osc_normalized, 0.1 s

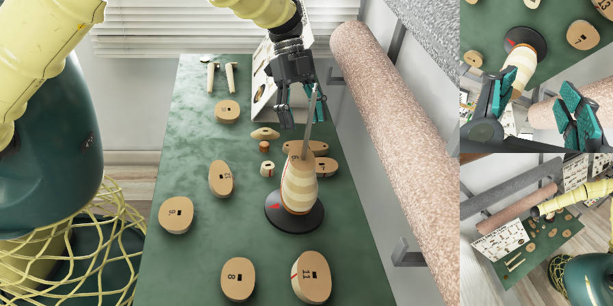R 688 102 192, 34 -49 -80, 83 56 0, 66. Base. Camera 678 -607 698, -16 73 -66, 98 22 1

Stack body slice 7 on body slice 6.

[0.009, 0.033, -0.022, 0.018, 0.016, 0.101, -0.19, 0.000, 0.000, 0.000]
